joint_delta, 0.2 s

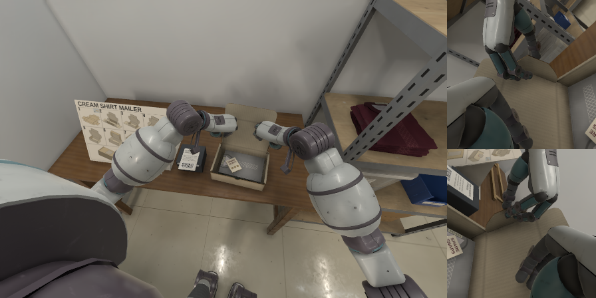R joints 28 25 -35 121 30 -68 -24, 589 7 198, 45 -3 -89, 38 91 16, 35, tips 21 30 153, 29 85 154, 6 85 154. L joints 14 35 -15 127 37 -66 -28, 572 182 198, 43 12 -89, -54 83 -15, 7, tips 21 -34 154, 30 -59 154, 5 -63 155. Torso joints 565. Base. Camera 103 24 756, 56 20 -81, 33 -94 0

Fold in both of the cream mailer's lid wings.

R523539484491568529417505t500497500i500502500m500502500 L508553490483584544400499t500499500i500496501m500501500 B500500500
